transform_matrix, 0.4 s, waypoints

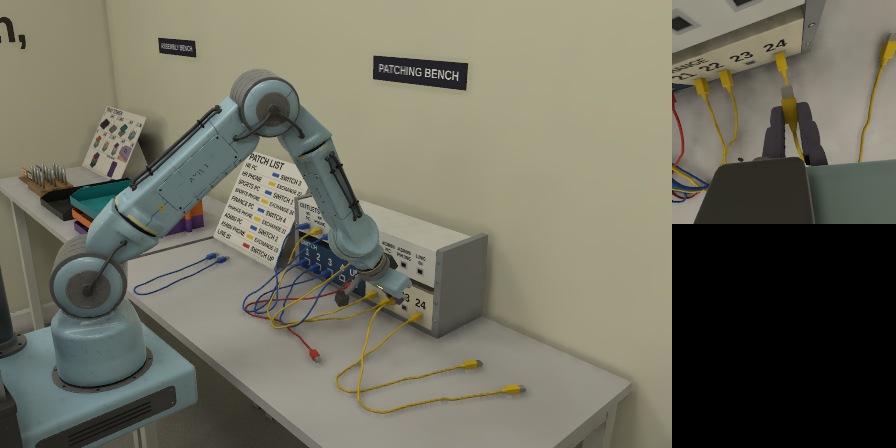R 625 -161 865, 56 -5 -83, -8 -100 0, 14. Base. Camera -250 -969 1446, 62 71 -33, 75 -66 0
matrix: 0.825 -0.078 0.560 0.625 -0.062 -0.997 -0.048 -0.161 0.562 0.005 -0.827 0.865; gripper: 0.014
base: 0.000 0.000 0.000

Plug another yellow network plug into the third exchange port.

matrix: 0.828 -0.012 0.561 0.659 -0.008 -1.000 -0.010 -0.114 0.561 0.004 -0.828 0.808; gripper: 0.008
